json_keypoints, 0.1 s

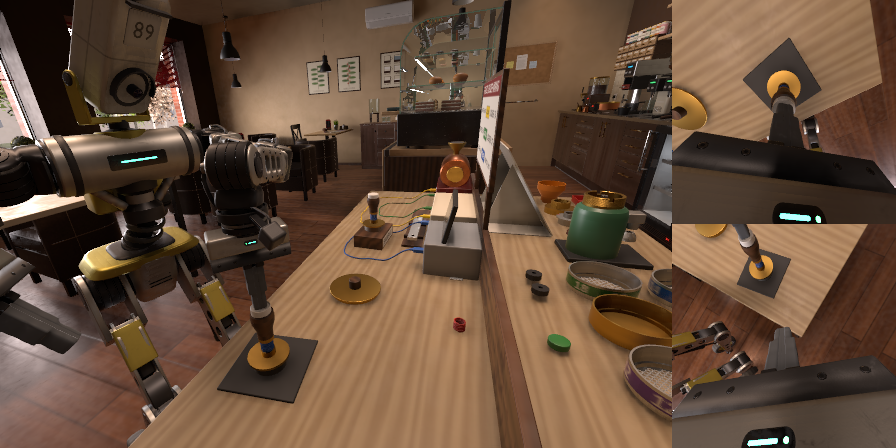R 469 -240 177, 28 50 -82, 87 -48 0, 0. L 538 -23 134, 1 0 -100, -41 -91 0, 0. Base. Camera 899 -241 406, -62 70 -36, 77 64 -6
{"right": {"points": [434.9, -299.9, 275.0, 459.9, -234.8, 176.8, 477.4, -244.5, 176.9]}, "left": {"points": [536.7, -22.8, 253.8, 533.7, -32.4, 133.8, 541.9, -14.1, 133.8]}, "base": [0.0, 0.0, 0.000]}

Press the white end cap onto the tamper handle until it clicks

{"right": {"points": [437.3, -300.6, 273.5, 462.1, -235.4, 175.3, 479.6, -245.1, 175.4]}, "left": {"points": [538.5, -22.7, 235.3, 534.3, -32.1, 115.4, 542.4, -13.8, 115.3]}, "base": [-0.1, 0.0, 0.000]}
